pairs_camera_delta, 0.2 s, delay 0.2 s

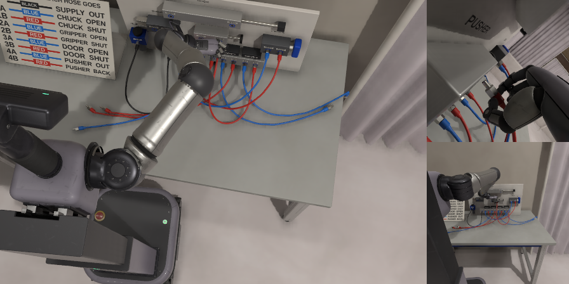R 19 -288 1472, 42 21 88, 91 -9 -41, 2, tips 16 30 90, 15 51 91, 6 38 52, -9 36 47. Base. Camera 2281, -2 -30 -95

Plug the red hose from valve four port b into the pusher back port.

position x=+2 y=-6 z=+2 rotation rx=+0.0 ry=+0.1 rz=+0.0 grip=-2 thumb thumb_x=+0 thumb_y=+7 thumb_z=-3 index index_x=+1 index_y=-7 index_z=-4 middle middle_x=+0 middle_y=-1 middle_z=+1 ring ring_x=+0 ring_y=+0 ring_z=+0 | base forward=+0 left=+0 turn_left=+0.0
